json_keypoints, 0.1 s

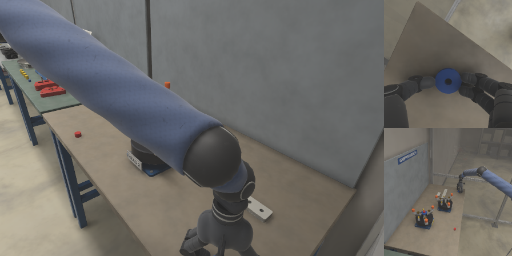R 283 -1154 4, 0 -1 -100, 9 100 -1, 48, tips 0 -37 160, 15 34 160, -15 33 160. Base. Camera -48 -1140 540, 86 17 -48, 22 -97 5
{"arm": {"points": [282.0, -1153.4, 123.8, 279.6, -1188.2, 4.0, 285.5, -1120.2, 3.6], "thumb": [0.0, -37.0, 160.0], "index": [15.2, 34.1, 160.1], "middle": [-15.2, 33.3, 160.1]}, "base": [0.0, 0.0, 0.000]}

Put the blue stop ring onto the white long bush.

{"arm": {"points": [282.0, -1153.4, 126.6, 280.2, -1180.2, 6.7, 284.9, -1127.2, 6.6], "thumb": [0.0, -33.2, 159.2], "index": [15.2, 31.1, 159.4], "middle": [-15.2, 32.1, 160.2]}, "base": [-0.1, 0.0, 0.000]}
